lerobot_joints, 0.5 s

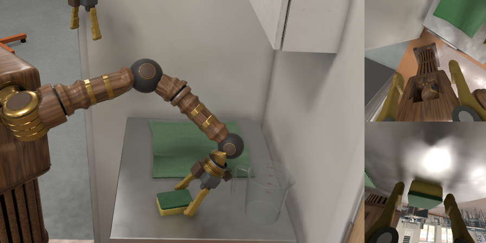R joints 108 19 -52 72 33 -84 -35, 318 -547 23, -49 30 -82, -52 -85 0, 90. L joints 154 -4 61 73 -22 -90 59, 360 -58 373, 0 1 -100, 0 -100 -1, 100. Torso joints 369. Camera -412 -1168 895, 63 56 -54, 69 -73 5
{"right_j1.pos": 107.7, "right_j2.pos": 19.4, "right_j3.pos": -51.6, "right_j4.pos": 71.6, "right_j5.pos": 32.7, "right_j6.pos": -84.3, "right_j7.pos": -35.1, "right_grip.pos": 90, "left_j1.pos": 154.2, "left_j2.pos": -4.0, "left_j3.pos": 61.2, "left_j4.pos": 73.2, "left_j5.pos": -21.6, "left_j6.pos": -90.1, "left_j7.pos": 59.0, "left_grip.pos": 100, "t1.pos": 369.1}

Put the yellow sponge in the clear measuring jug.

{"right_j1.pos": 108.0, "right_j2.pos": 19.2, "right_j3.pos": -51.7, "right_j4.pos": 72.2, "right_j5.pos": 32.6, "right_j6.pos": -84.0, "right_j7.pos": -35.3, "right_grip.pos": 50, "left_j1.pos": 154.2, "left_j2.pos": -4.0, "left_j3.pos": 61.2, "left_j4.pos": 73.2, "left_j5.pos": -21.6, "left_j6.pos": -90.1, "left_j7.pos": 59.0, "left_grip.pos": 100, "t1.pos": 369.1}
